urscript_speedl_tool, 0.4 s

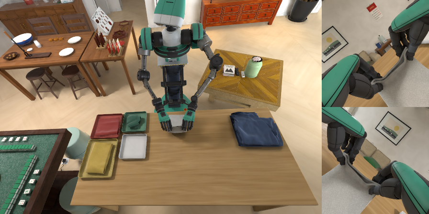R -30 1002 573, 19 85 -50, 31 -53 -79, 1, tips 16 40 126, 21 59 127, 4 54 127, -12 47 122, -27 49 109. L 75 998 566, -21 85 -49, 32 53 78, 0, tips 16 -33 125, 24 -48 125, 4 -48 126, -13 -47 121, -28 -49 109. Base. Camera 1108, -7 79 61, 100 9 0

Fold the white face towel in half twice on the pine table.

speedl(in_tool([0.019, -0.042, -0.040, -0.03, -0.04, 0.06]), a=5) # right
rq_move(255) # right
set_thumb([0.000, 0.000, 0.000]) # right
set_index([-0.001, -0.003, -0.002]) # right
set_middle([0.000, 0.000, 0.000]) # right
set_ring([0.000, 0.000, 0.000]) # right
set_little([0.000, 0.000, 0.000]) # right
speedl(in_tool([0.022, 0.037, -0.043, 0.04, -0.05, -0.06]), a=5) # left
rq_move(255) # left
set_thumb([0.000, 0.000, 0.000]) # left
set_index([0.000, 0.000, 0.000]) # left
set_middle([0.000, 0.000, 0.000]) # left
set_ring([0.000, 0.000, 0.000]) # left
set_little([0.000, 0.000, 0.000]) # left
set_base([0.000, 0.000, 0.000])
